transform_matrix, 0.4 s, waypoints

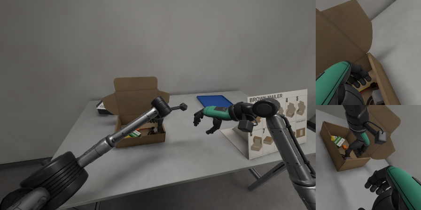R 446 -277 953, 14 10 -98, 80 57 17, 42, tips 15 18 124, 21 75 125, 4 75 125, -12 76 122, -28 78 109. L 562 -95 879, 0 0 -100, -100 -7 0, 52, tips 15 -14 124, 21 -80 125, 4 -80 125, -12 -81 122, -28 -83 109. Base. Head -10 26. Camera 156 -16 1294, 81 -16 -56, -17 -98 3
right matrix: -0.579 0.803 0.140 0.446 0.815 0.569 0.104 -0.277 0.004 0.174 -0.985 0.953; gripper: 0.042; thumb: 0.015 0.018 0.124; index: 0.021 0.075 0.125; middle: 0.004 0.075 0.125; ring: -0.012 0.076 0.122; little: -0.028 0.078 0.109
left matrix: 0.069 -0.998 -0.001 0.562 -0.998 -0.069 0.001 -0.095 -0.001 0.001 -1.000 0.879; gripper: 0.052; thumb: 0.015 -0.014 0.124; index: 0.021 -0.080 0.125; middle: 0.004 -0.080 0.125; ring: -0.012 -0.081 0.122; little: -0.028 -0.083 0.109
base: 0.000 0.000 0.000
head: -0.176 0.453

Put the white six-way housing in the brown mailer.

right matrix: -0.579 0.803 0.140 0.446 0.815 0.569 0.104 -0.278 0.004 0.174 -0.985 0.953; index: 0.021 0.076 0.125; middle: 0.004 0.075 0.126; little: -0.027 0.078 0.109
left matrix: 0.068 -0.998 0.001 0.563 -0.998 -0.068 0.000 -0.095 0.000 -0.001 -1.000 0.838; thumb: 0.015 -0.013 0.124; index: 0.021 -0.081 0.125; ring: -0.012 -0.080 0.122; little: -0.027 -0.083 0.109
